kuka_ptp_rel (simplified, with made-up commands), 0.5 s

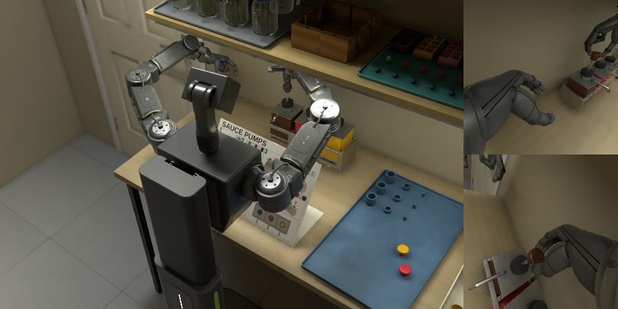R joints 101 3 -88 61 83 -63 26, 622 107 269, 1 2 -100, 81 58 2, 28, tips 13 17 105, 19 58 105, 5 57 106, -8 36 46, -18 36 42. L joints 101 66 -100 67 140 -63 -11, 580 359 243, -16 -62 -76, -97 26 0, 49, tips 13 -8 104, 20 -70 106, 5 -70 106, -8 -34 55, -18 -33 50. Torso joints 730. Base. Camera -767 -805 1391, 56 50 -66, 62 -78 -6

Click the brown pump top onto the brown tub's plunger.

R: PTP_REL {A1 0.22, A2 -0.08, A3 0.21, A4 -0.18, A5 0.14, A6 -0.28, A7 -0.14}
R: GRIP(12.5)
L: GRIP(48.8)
